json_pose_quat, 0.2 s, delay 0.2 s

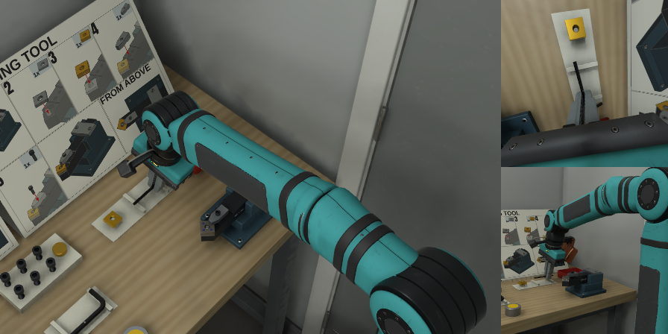R 615 -163 33, 20 0 -98, 97 -13 20, 4. Camera 47 561 1351, 27 -52 -81, -86 -51 5
{"arm": {"position": [0.615, -0.163, 0.033], "rotation": [0.068, 0.748, 0.656, 0.077], "gripper": 0.004}}

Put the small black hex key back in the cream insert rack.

{"arm": {"position": [0.616, -0.163, 0.021], "rotation": [0.072, 0.749, 0.654, 0.077], "gripper": 0.000}}
